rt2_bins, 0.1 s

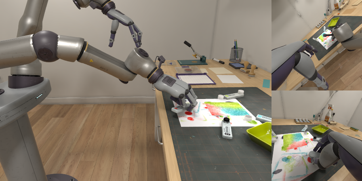R 817 15 803, 39 25 -89, 76 -63 16, 21, tips 16 31 136, 24 69 138, 6 68 138, -11 28 70. L 544 189 1002, 0 0 -100, -100 0 0, 106, tips 17 12 136, 28 -115 137, 5 -116 138, -18 -116 134. Camera 752 -622 1130, -18 90 -39, 98 18 -3

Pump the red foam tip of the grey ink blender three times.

0 128 128 132 128 128 128 240 128 128 128 128 128 128 128 128 128 128 128 128 128 128 128 128 128 128 0 128 128 128 128 128 128 128 128 128 128 128 128
